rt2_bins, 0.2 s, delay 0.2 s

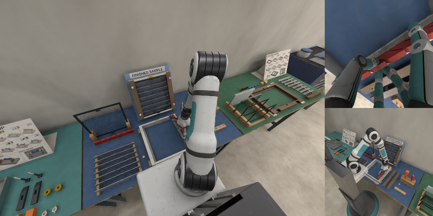R 401 -186 83, -2 2 -100, -2 -100 -2, 8, tips 0 -13 146, 91 -29 145, 7 9 146, -7 9 146, -89 -29 145. Base. Camera 13 154 922, 59 -26 -77, -40 -92 0

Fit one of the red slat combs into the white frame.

0 128 128 125 127 126 128 255 128 128 128 128 128 128 128 128 128 128 128 128 128 128 128 128 128 128
